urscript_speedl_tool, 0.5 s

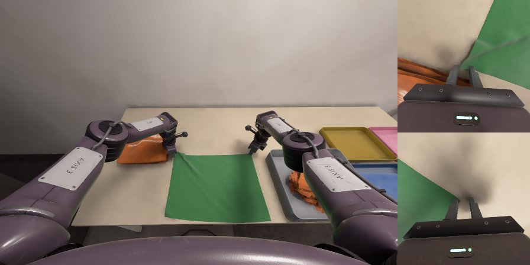R 327 745 463, -3 100 0, 71 2 70, 26. L -154 742 451, 0 100 0, 26 -1 -97, 26. Base. Head 0 50. Camera 762, 0 77 64, 100 0 0

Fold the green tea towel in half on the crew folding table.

speedl(in_tool([0.003, 0.014, -0.072, 0.00, 0.00, 0.00]), a=5) # right
rq_move(194) # right
speedl(in_tool([0.005, -0.019, -0.070, 0.00, 0.00, 0.00]), a=5) # left
rq_move(195) # left
set_base([0.000, 0.000, 0.000])
set_head([0.00, 0.00])
